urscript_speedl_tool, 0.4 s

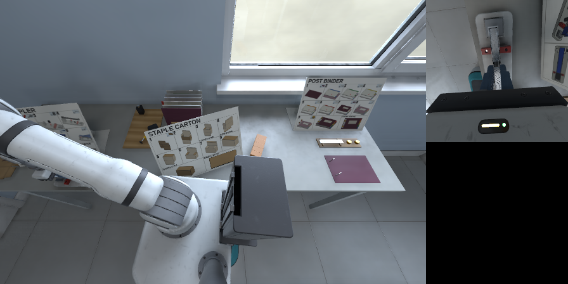R -685 717 269, 0 100 0, 2 0 100, 12. Base. Head -85 58. Camera 793, 0 85 53, 100 0 0

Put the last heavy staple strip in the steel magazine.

speedl(in_tool([0.002, 0.001, 0.006, 0.00, 0.00, 0.00]), a=5)
rq_move(233)
set_base([0.000, 0.000, 0.000])
set_head([0.00, 0.00])
